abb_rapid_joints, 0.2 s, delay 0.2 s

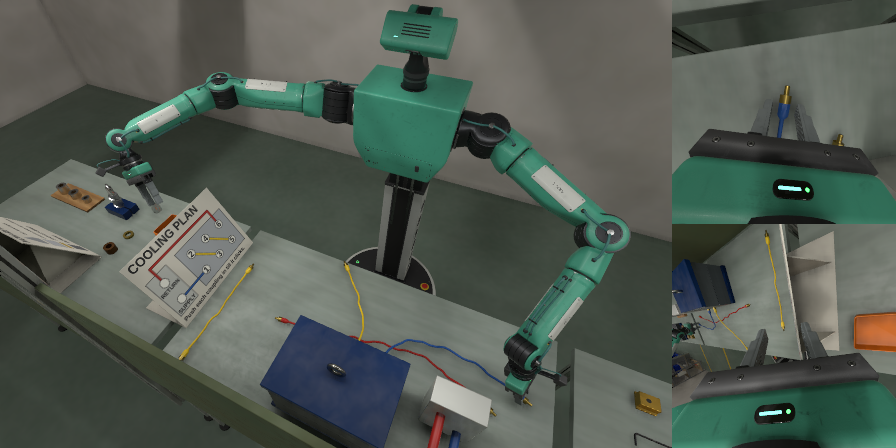R joints 106 73 -117 53 -46 82 -22, 592 -682 355, 25 49 -84, 0 -86 -50, 50. L joints 59 63 -95 80 55 -58 105, 561 580 23, 13 34 -93, 94 -34 1, 34. Torso joints 829. Base. Camera 1063 225 1138, -60 -30 -74, -43 90 -2
T_ROB_R: MoveAbsJ [106.3,73.0,-117.0,52.9,-45.9,81.9,-22.3], vmax, fine, tool0;
T_ROB_R: g_MoveTo 49.9;
T_ROB_L: MoveAbsJ [58.5,62.8,-95.0,79.6,54.6,-57.7,105.5], vmax, fine, tool0;
T_ROB_L: g_MoveTo 33.6;
Set_torso [829.2];
Set_base [0.0,0.0,0.0];

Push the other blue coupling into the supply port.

T_ROB_L: MoveAbsJ [57.9,62.2,-95.0,78.7,54.4,-56.8,105.5], vmax, fine, tool0;
Set_base [0.2,0.0,0.0];
